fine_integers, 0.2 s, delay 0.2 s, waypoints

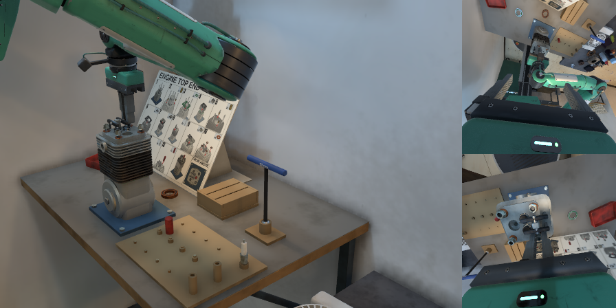R 431 -78 237, 1 0 -100, 24 97 0, 11. L 604 -61 558, -55 -7 -83, -1 -100 9, 110. Base. Camera -347 -987 610, 74 56 -38, 60 -80 -1
43104,-7770,23729,3858,31123,-14,1130,60384,-6050,55826,29296,-555,-8808,11000,0,0,0

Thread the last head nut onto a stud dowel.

43015,-7724,23709,3849,31138,-3,2121,60353,-6044,55843,29316,-545,-8844,11000,86,-27,1
